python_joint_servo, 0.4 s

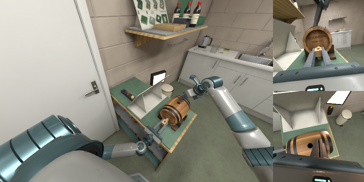R joints 60 12 -50 85 -126 88 0, 724 33 225, 27 38 -88, 82 -58 0, 4. L joints -3 23 -48 111 -76 -37 -91, 545 71 95, 97 -23 1, -23 -97 0, 27. Torso joints 825. Base. Camera 123 47 738, 62 42 -66, 56 -83 0
right.servo_j([1.045, 0.208, -0.875, 1.490, -2.196, 1.527, -0.006])
right.gripper.move(0.004)
left.servo_j([-0.044, 0.408, -0.832, 1.933, -1.326, -0.653, -1.589])
left.gripper.move(0.027)
torso.move(0.825)
base.move(0.000, 0.000, 0.000)

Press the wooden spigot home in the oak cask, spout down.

right.servo_j([1.041, 0.206, -0.880, 1.473, -2.197, 1.524, -0.014])
right.gripper.move(0.007)
left.servo_j([-0.016, 0.394, -0.828, 1.908, -1.299, -0.643, -1.602])
left.gripper.move(0.000)
